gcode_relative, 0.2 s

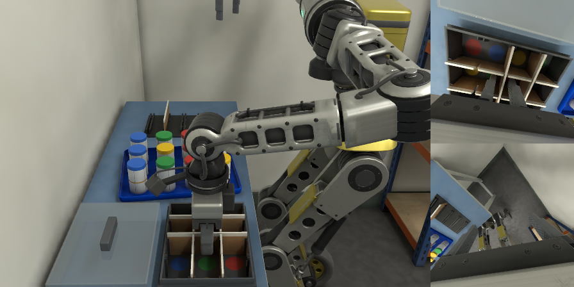R 331 -304 267, 0 0 -100, -34 -94 0, 110. L 274 519 36, 0 0 -100, 15 -99 0, 26. Base. Camera 191 1054 533, 11 -87 -48, -99 -13 1

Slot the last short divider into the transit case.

T2 G91 G1 X0.0 Y0.0 Z10.9
